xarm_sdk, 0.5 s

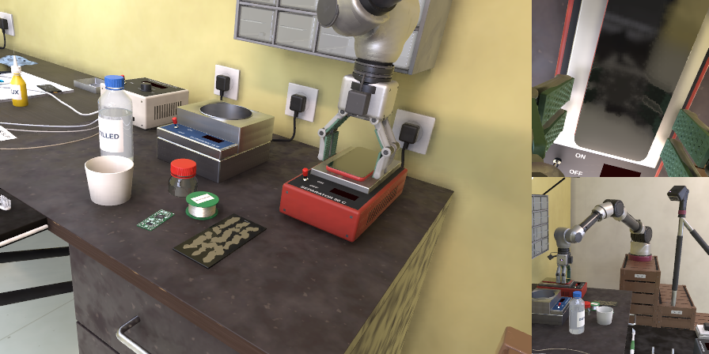R 675 528 90, 0 0 -100, 0 -100 0, 92. Camera -6 292 355, 78 47 -41, 56 -82 11
arm.set_servo_cartesian([675.1, 528.4, 90.0, -179.9, 0.2, -0.1])
arm.set_gripper_position(697)

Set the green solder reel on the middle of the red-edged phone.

arm.set_servo_cartesian([620.7, 572.4, 124.1, -179.1, -4.4, 9.0])
arm.set_gripper_position(536)
